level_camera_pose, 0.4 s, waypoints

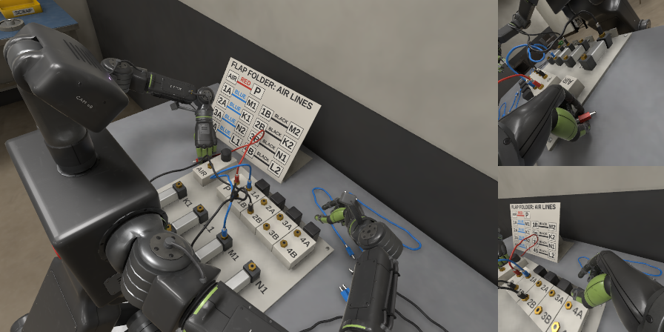R 232 667 498, -55 73 40, 59 0 81, 14, tips 15 27 124, 15 67 125, 6 44 74, -10 40 66, -22 39 60. L -133 819 835, -5 99 -14, -17 13 98, 11, tips 15 -28 124, 15 -65 125, 6 -43 74, -10 -40 66, -21 -39 60. Base. Camera 826, 4 71 70, 100 -6 0
R558667374445573540559500581014t500500500i500500500m500500500r500500500l500500500 L467705459495599486483513598011t500500500i500500500m500500500r500500500l500500500 B500500500

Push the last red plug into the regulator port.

R558667375445573540559500581014i500499500 L467705459495599486483513598003t500494500i500506500m500500499
